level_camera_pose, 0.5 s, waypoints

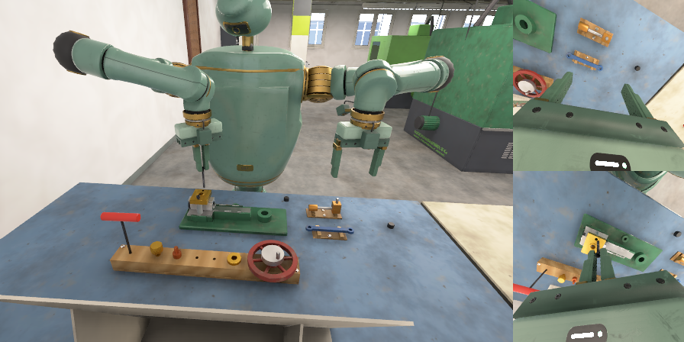R -142 308 614, 0 100 0, 84 0 54, 9. L 248 285 552, 0 100 0, 100 0 10, 90. Base. Camera 473, 1 46 89, 100 -2 0
R464577404500600500584500554009 L562571388500600500600500510090 B500500500

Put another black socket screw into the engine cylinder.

R464578404500600500583500555000
